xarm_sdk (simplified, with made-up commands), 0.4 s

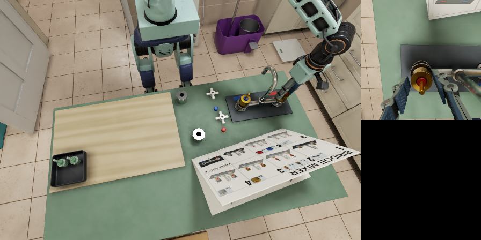R 487 448 971, 0 0 -100, 23 -97 0, 48. Base. Camera 804 -71 1639, -39 8 -92, 20 98 1
arm.set_servo_cartesian([487.0, 448.0, 970.8, 179.9, -0.3, 13.4])
arm.set_gripper_position(297)
base.move(0.0, 0.0, 0.0)

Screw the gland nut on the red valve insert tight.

arm.set_servo_cartesian([487.4, 446.5, 970.2, 179.9, 0.1, 68.8])
